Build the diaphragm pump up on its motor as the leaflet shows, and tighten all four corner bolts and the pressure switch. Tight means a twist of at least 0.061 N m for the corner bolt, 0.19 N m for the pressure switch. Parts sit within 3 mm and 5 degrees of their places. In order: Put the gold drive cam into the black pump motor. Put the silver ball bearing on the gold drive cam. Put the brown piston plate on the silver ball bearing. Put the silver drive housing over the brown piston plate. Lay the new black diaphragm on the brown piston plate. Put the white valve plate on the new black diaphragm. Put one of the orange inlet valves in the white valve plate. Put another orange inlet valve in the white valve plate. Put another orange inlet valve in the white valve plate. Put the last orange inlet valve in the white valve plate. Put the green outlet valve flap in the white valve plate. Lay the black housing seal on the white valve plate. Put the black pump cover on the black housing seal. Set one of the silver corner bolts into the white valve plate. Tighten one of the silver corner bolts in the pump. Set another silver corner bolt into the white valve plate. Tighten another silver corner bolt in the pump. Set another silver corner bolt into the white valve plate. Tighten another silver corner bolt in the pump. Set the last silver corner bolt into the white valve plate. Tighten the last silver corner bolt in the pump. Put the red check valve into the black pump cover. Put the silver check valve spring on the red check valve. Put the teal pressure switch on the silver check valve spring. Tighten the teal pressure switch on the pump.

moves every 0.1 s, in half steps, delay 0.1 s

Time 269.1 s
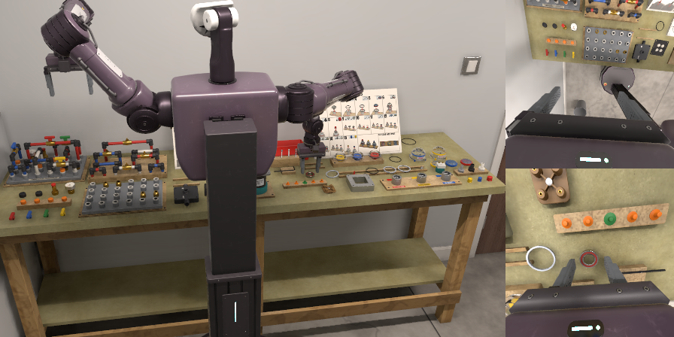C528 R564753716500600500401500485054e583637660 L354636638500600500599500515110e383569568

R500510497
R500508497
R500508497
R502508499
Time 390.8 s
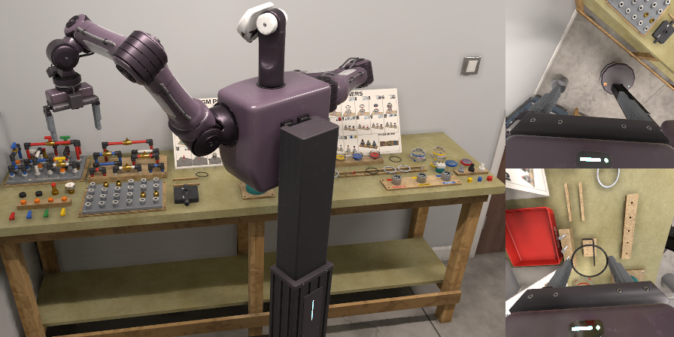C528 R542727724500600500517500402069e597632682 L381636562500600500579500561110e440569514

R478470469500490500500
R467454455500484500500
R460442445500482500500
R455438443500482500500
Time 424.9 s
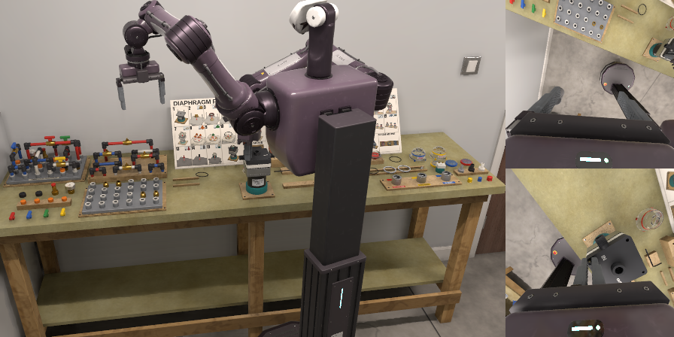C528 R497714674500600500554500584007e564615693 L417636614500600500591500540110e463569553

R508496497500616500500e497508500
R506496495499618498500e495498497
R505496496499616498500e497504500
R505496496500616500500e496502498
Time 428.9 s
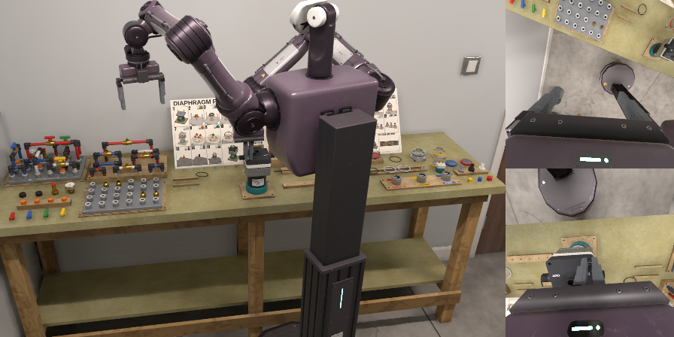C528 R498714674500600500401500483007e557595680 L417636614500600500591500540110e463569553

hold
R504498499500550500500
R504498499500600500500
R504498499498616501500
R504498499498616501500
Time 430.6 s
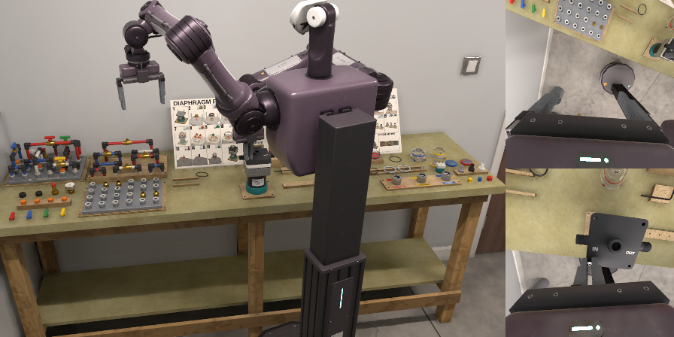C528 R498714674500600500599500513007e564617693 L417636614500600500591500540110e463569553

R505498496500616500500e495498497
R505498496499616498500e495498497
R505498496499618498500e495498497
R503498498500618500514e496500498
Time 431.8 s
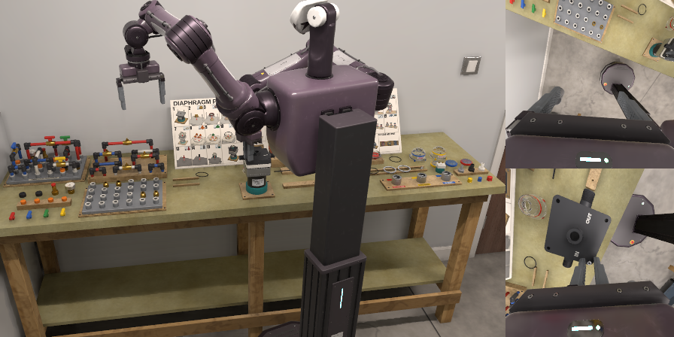C528 R498714674500600500572500431015e562612691 L417636614500600500591500540110e463569553

R504498499498392501500e488466481
R503498498498392501500
R502498499500392500500
R503500500500392500500
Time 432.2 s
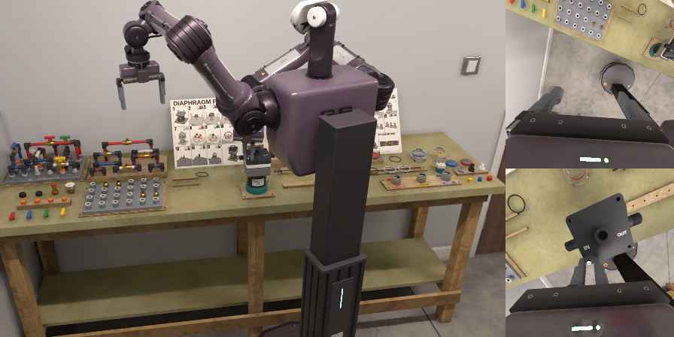C528 R498714674500600500600500506015e560605687 L417636614500600500591500540110e463569553

R503500500500392500500e486468476
R504498499501392502500
R503498498500394503500e492482483
R503498498498394501500e496498495
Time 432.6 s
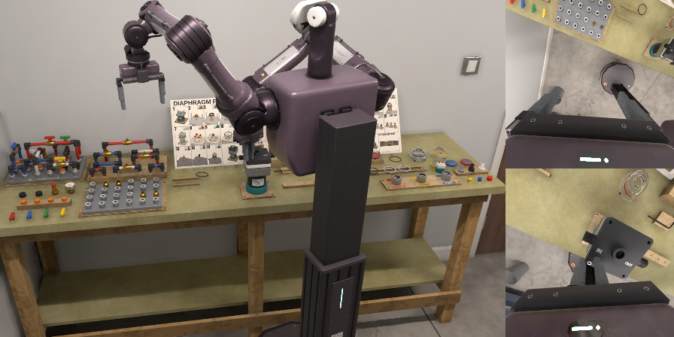C528 R498714674500600500563500578015e558598683 L417636614500600500591500540110e463569553

R503498500500392500500e498506501
R503498500500392500500e497508502
R503500500500392500500e497504500
R502500499500392500500e496502498
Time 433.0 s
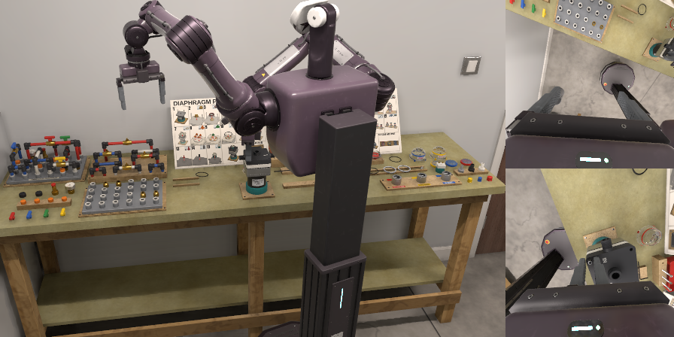C528 R498714674500600500485500599015e558599683 L417636614500600500591500540110e463569553

R502498499500392500500e497504500
R503498498500392500500e498504501
R504498499500392500500e498498497
R503498500500392500485e495500497
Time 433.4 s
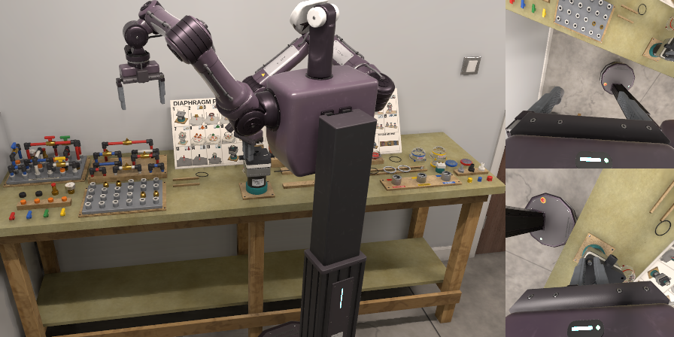C528 R498714673500600500417500556015e558599683 L417636614500600500591500540110e463569553

R503498500500392500500
R503500498500400500500
R503498498500440500500
R503498498500480500500
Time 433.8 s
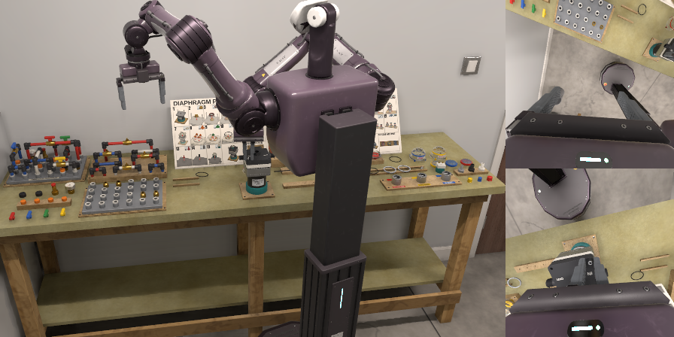C528 R498714674500600500401500484012e557595680 L417636614500600500591500540110e463569553

hold
hold
hold
hold
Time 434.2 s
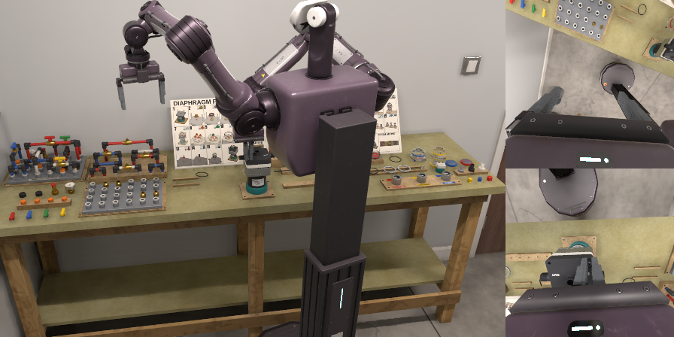C528 R498714674500600500402500480007e557595680 L417636614500600500591500540110e463569553

R504498499500550500500
R503498500500600500500
R504498499498616501500
R504498499498616501500
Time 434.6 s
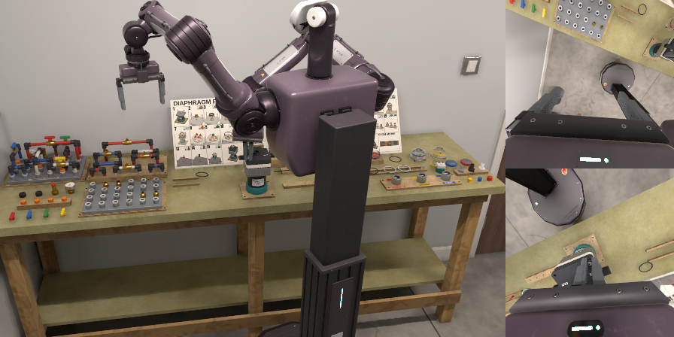C528 R498714674500600500408500539007e559600685 L416636614500600500591500540110e463569553

R504498499500616500500
R504498499500616500500
R504498499500616500500
R506498498500618500500
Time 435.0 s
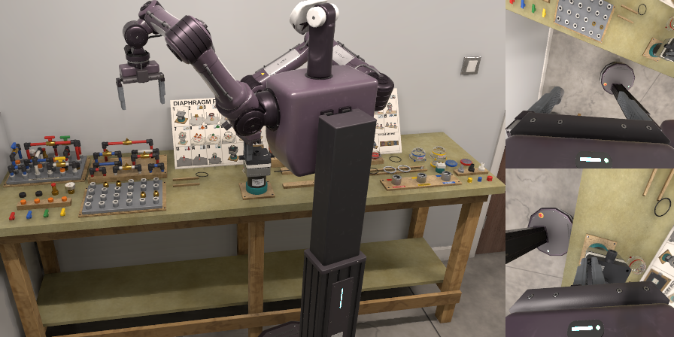C528 R497714674500600500473500596007e562609690 L416636614500600500591500540110e463569553

R506498498500618500500
R506498498500618500500
R505498496500616500500
R505498496499616498500e494512499
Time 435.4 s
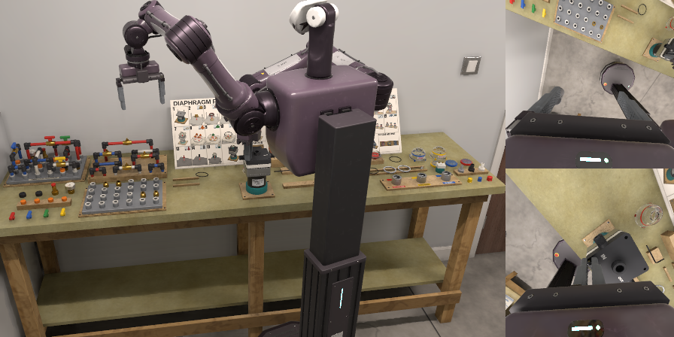C528 R497714674500600500559500581007e564617693 L417636614500600500591500540110e463569553

R506498495499616498500e496500498
R506498495500616500500e495500497
R505498496500618500500e495500497
R505498496500618500500e496502498
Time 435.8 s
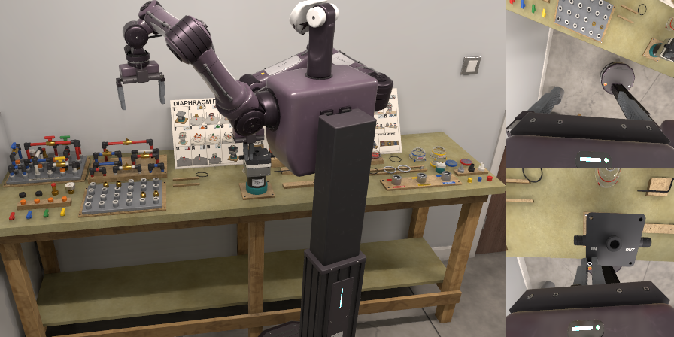C528 R498714674500600500600500504007e564617693 L416636614500600500591500540110e463569553

R505498496500616500500e491500495
R503498498499616498500e491498495
R503498498498618501500e495498497
R503498498500618500515e496502498
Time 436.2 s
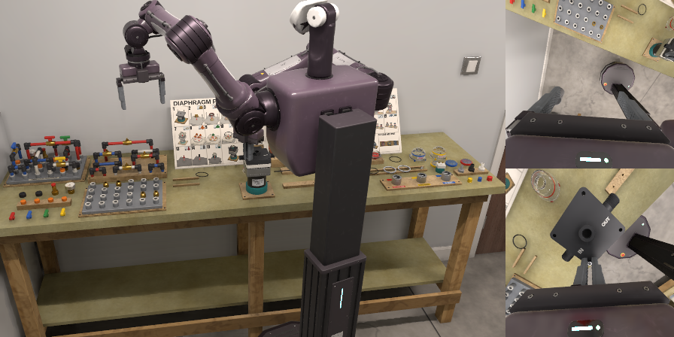C528 R498714674500600500565500424007e564617693 L417636614500600500591500540110e463569553

R503498498500616500507e495498497
R503498498500600500500e496502498
R503498498500518500500
R502498499500430500500e493476491
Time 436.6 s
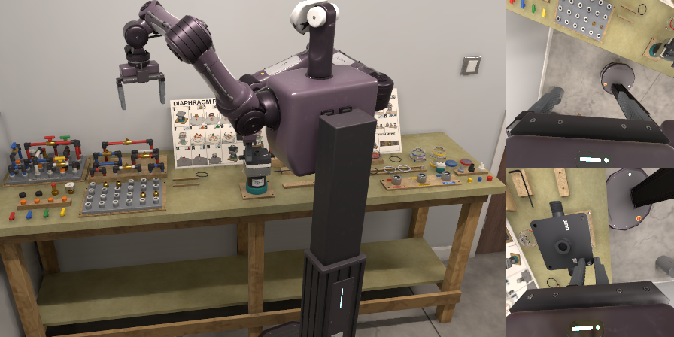C528 R498714674500600500514500401014e563617693 L417636614500600500591500540110e463569553

R502498499500388500500
R503496498500382500500
R504496499498382501500
R503498500498382501500
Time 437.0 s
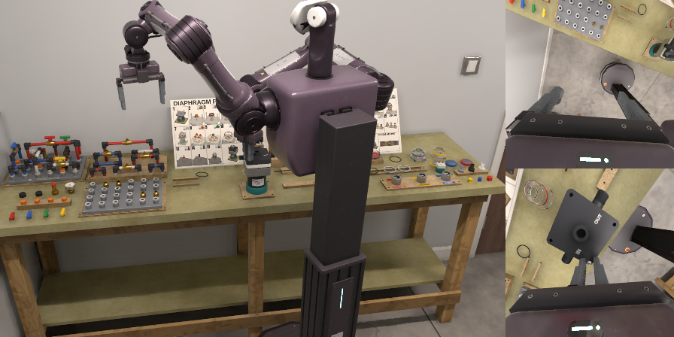C528 R498714674500600500585500447014e562609690 L417636614500600500591500540110e463569553

R503500500500382500500
R503500498500384500500
R503498498500384500500e486466476
R503498500501384502500
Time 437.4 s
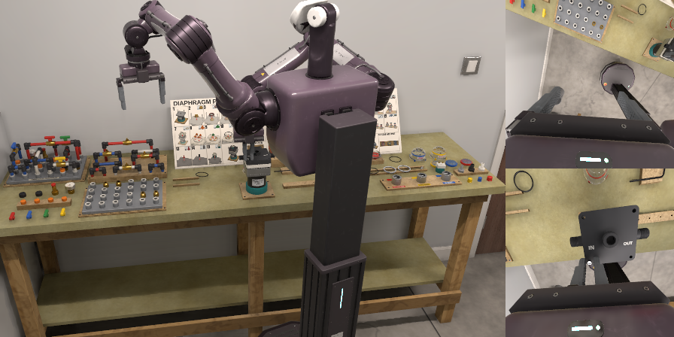C528 R498714674501600500594499534014e559602686 L417636614500600500591500540110e463569553

R504498499500384503500
R503498498498382501500e490484485
R503498500500382500500e491492489
R503500500500384500500e495498494
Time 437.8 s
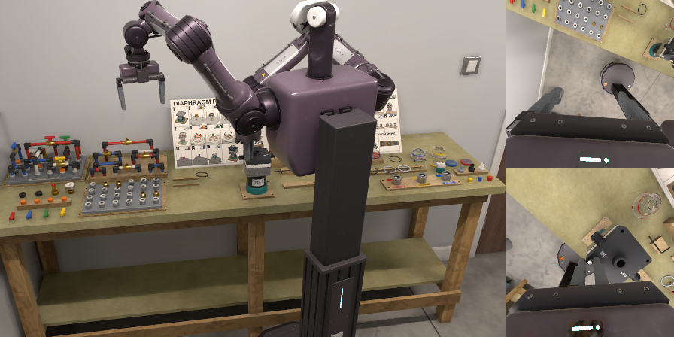C528 R498714674500600500532500595014e558597682 L417636614500600500591500540110e463569553

R502500499500384500500e496502498
R502498499500384500500e498504501
R503498498500382500500e498504501
R504498499500382500500e498500497
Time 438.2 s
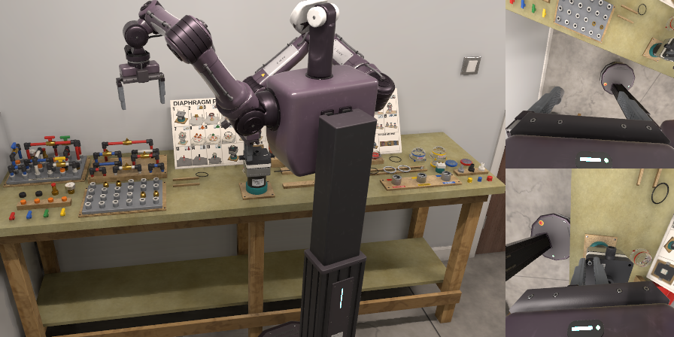C528 R498714674500600500446500584014e558598682 L417636614500600500591500540110e463569553

R504498499500384500500e498498497
R503500498498384501486e498504501
R502500499498384501500
R503500500500392500500e487484480
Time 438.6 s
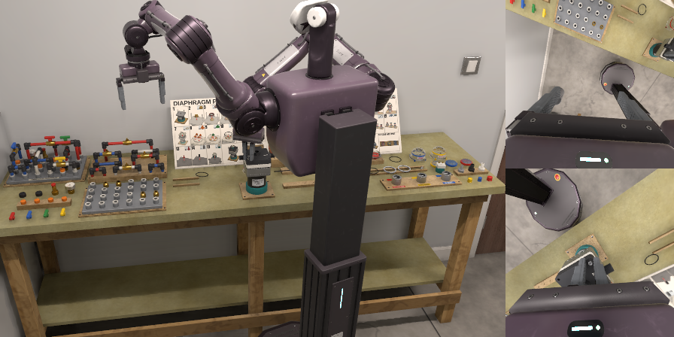C528 R498714674500600500401500510014e557596681 L417636614500600500591500540110e463569553

R504498499500432500500
R503498498500476500500
hold
hold
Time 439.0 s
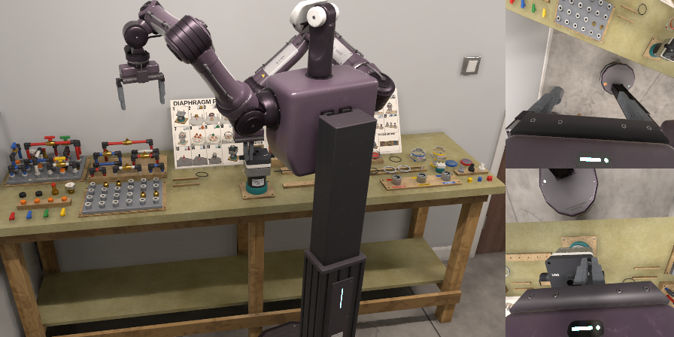C528 R498714674500600500402500480007e556594679 L417636614500600500591500540110e463569553

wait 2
R504500499500550500500e509528524
R504498499500600500500e518548542
R504498499500616500500
R504498499500618500500
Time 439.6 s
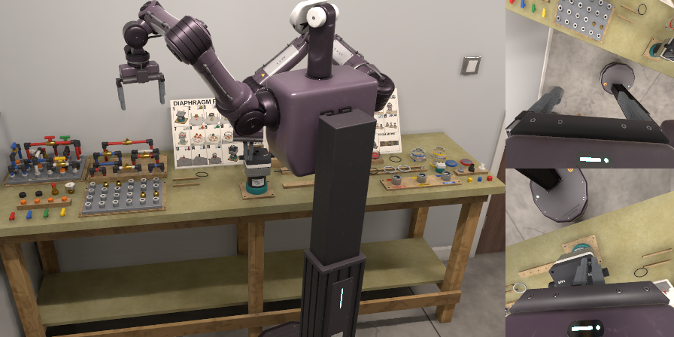C528 R498714674500600500404500528007e559602685 L416636614500600500591500540110e463569553

R504498499500618500500
R504498499500616500500
R504498499500616500500
R504498499500618500500
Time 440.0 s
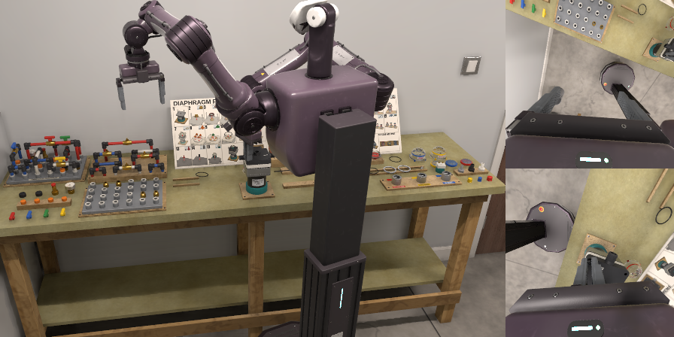C528 R498714674500600500462500593007e562610690 L416636614500600500591500540110e463569553

R505498496500616500500e501524507
R505498496500616500500
R505498496500618500500
R505498496500618500500e498526504
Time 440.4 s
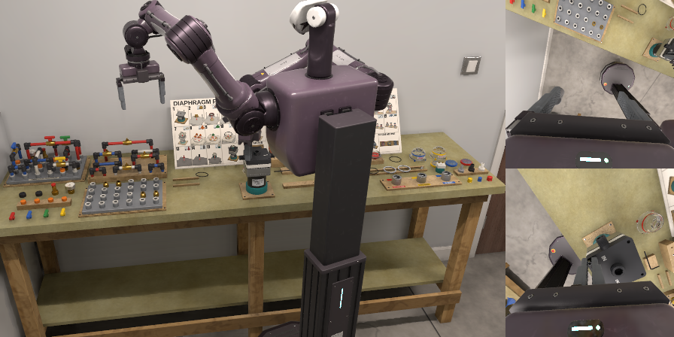C528 R497714674500600500549500587007e564617693 L417636614500600500591500540110e463569553

R505498496500616500500e496502498
R505498496500616500500e495498497
R505498496500616500500e495498497
R505498496500618500500e495496497
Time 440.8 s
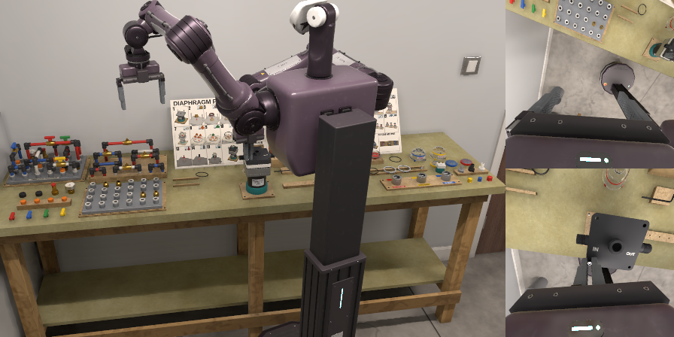C528 R498714674500600500599500516007e564617693 L417636614500600500591500540110e463569553

R505498496500616500500e496502498
R505498496500616500500e495500497
R503498498498618501500e496502498
R503498498498618501515e496500498
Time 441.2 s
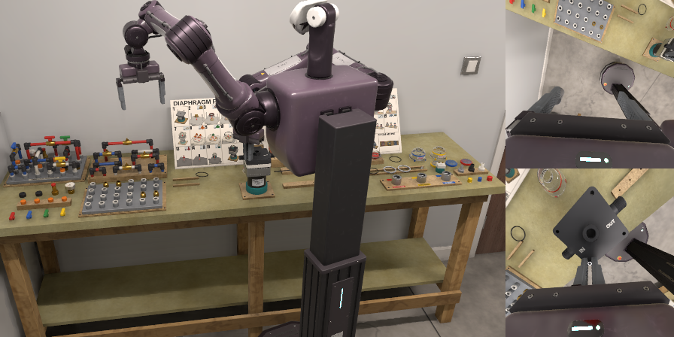C528 R498714674500600501574500432007e564617693 L417636614500600500591500540110e463569553

R503498498500616500508e495498497
R503498498500600500500e495500497
R503498498500522500500
R503498498500436500500e493476491
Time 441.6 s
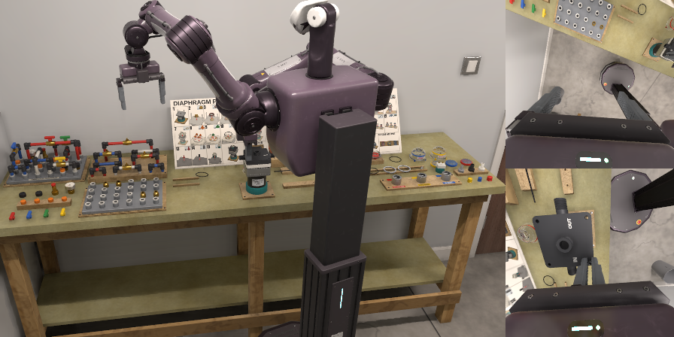C528 R498714674500600500508500400009e563616693 L417636614500600500591500540110e463569553

R504498499500398500500
R503498500500392500500
R502498499500392500500
R502498499500394500500
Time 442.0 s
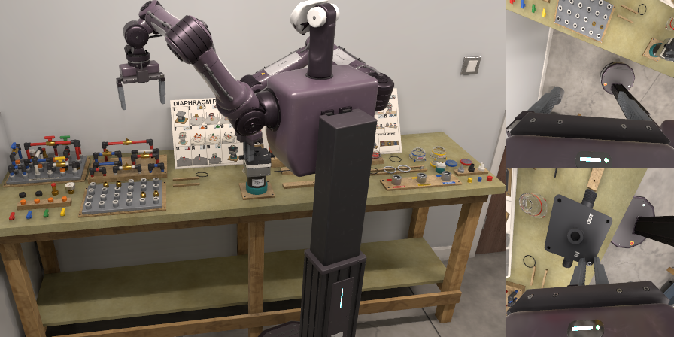C528 R498714674500600500574500432015e562610690 L417636614500600500591500540110e463569553

R504498499500394500500
R504498499500392500500
R502498499500392500500
R503498498500392500500e485468474
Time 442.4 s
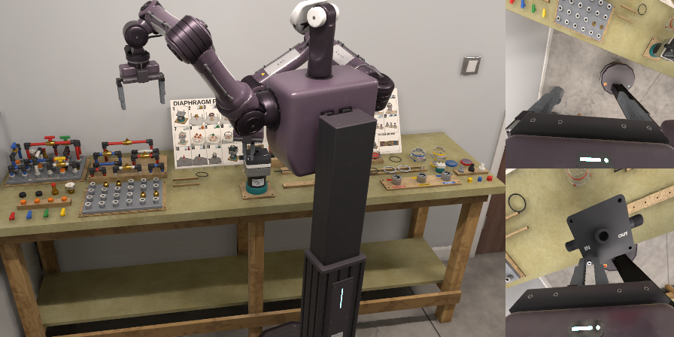C528 R498714674500600500600500508015e560604686 L417636614500600500591500540110e463569553

R503498498500394500500
R503498498498394501500e490482485
R503498500498392501500e496496495
R504500502500392500500e498506501
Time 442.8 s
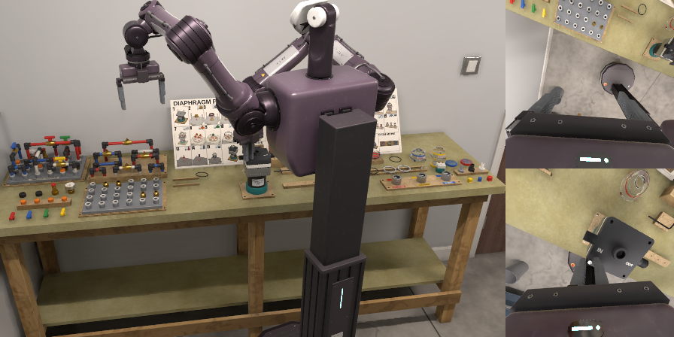C528 R498714673500600500562500579015e558599683 L417636614500600500591500540110e463569553

R503500500500394500500e500506503
R502498499500394500500e497502500
R502498499500392500500e497502500
R503498498500392500500e498504501
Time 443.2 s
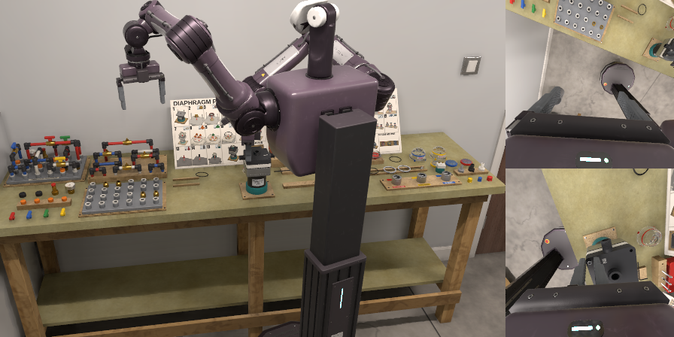C528 R498714674500600500484500599015e558599683 L417636614500600500591500540110e463569553

R503498498498394501500e498500497
R503498500498394501500e496498495
R503498500500392500500e497502500
R504500499500392500485e496502498
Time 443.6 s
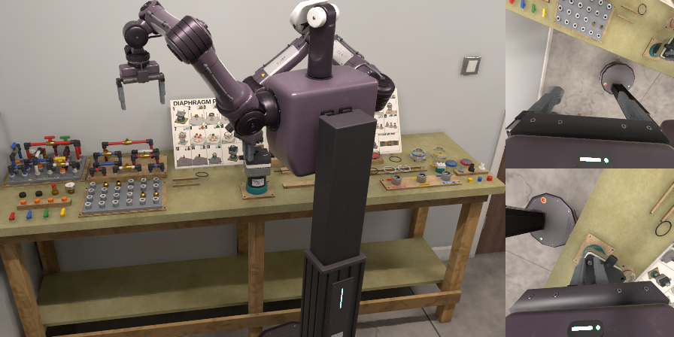C528 R498714674500600500417500556015e558599683 L417636614500600500591500540110e463569553

R503500498500392500500
R503498498500400500500
R503496498500438500500
hold
